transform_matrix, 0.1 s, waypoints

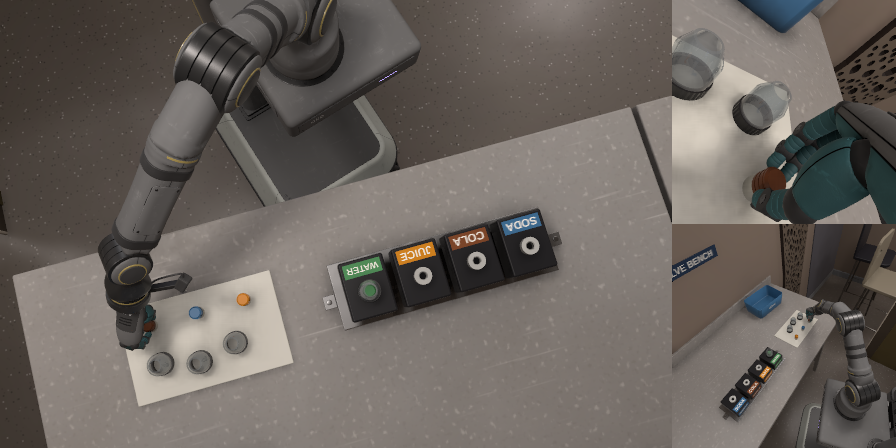R 341 -492 37, 0 0 -100, 63 -77 0, 17, tips 13 21 105, 18 52 105, 3 51 106. Base. Camera 484 -203 1094, -11 8 -99, 54 84 0
matrix: 0.774 0.633 0.000 0.341 0.633 -0.774 -0.001 -0.492 -0.001 0.001 -1.000 0.037; gripper: 0.017; thumb: 0.013 0.021 0.105; index: 0.018 0.052 0.105; middle: 0.003 0.051 0.106
base: 0.000 0.000 0.000

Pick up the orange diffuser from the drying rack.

matrix: 0.774 0.633 0.000 0.341 0.633 -0.774 -0.001 -0.492 -0.001 0.001 -1.000 0.049; gripper: 0.001; thumb: 0.013 0.029 0.103; index: 0.018 0.048 0.104; middle: 0.003 0.050 0.104
base: 0.001 0.000 0.000
